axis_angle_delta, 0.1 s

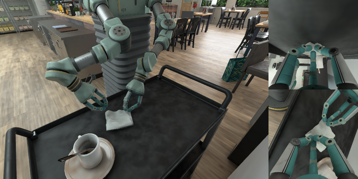R 405 -395 865, 27 51 -82, 96 -5 28, 0, tips 0 -7 147, 7 4 147, -6 4 148. L 460 -296 830, 16 -63 -76, 71 61 -36, 8, tips 0 12 146, 10 -6 146, -11 -6 146. Camera 862 -554 1279, -65 49 -57, 62 79 -2

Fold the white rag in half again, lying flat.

right position: 0.0 0.0 0.0; thumb: 0.0 0.4 -0.2; index: -0.5 -0.3 -0.3; middle: 0.5 -0.4 -0.3
left position: -0.2 -0.2 0.5; rotation: -0.09 0.89 -0.46 0.1; gripper: 2.4; thumb: 0.0 0.9 0.1; index: 0.8 -0.4 0.1; middle: -0.6 -0.4 0.1
